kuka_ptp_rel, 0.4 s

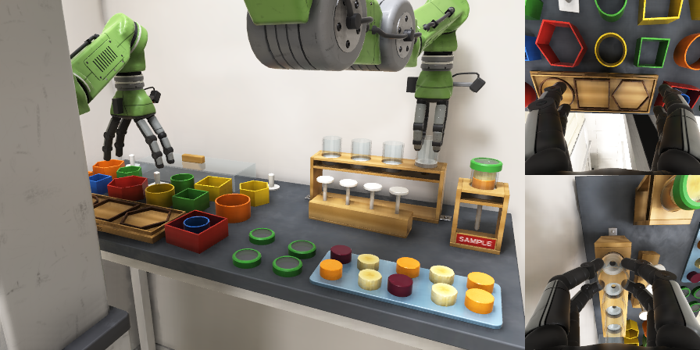R joints 12 32 40 30 134 129 -59, 637 -317 166, 0 0 -100, -100 0 0, 23, tips 19 -19 146, 18 20 146, -18 21 146, -18 -20 146. L joints 12 -39 76 77 117 152 -165, 394 262 138, 0 0 -100, 0 -100 0, 126, tips 18 74 147, 18 -74 147, -18 -74 147, -18 74 147. Torso joints 805. Base. Camera -295 -391 387, 85 43 -31, 44 -90 -2

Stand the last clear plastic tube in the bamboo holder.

R: PTP_REL {A1 -0.04, A2 0.12, A3 -1.33, A4 0.36, A5 0.90, A6 -1.41, A7 0.94}
R: GRIP(8.3)
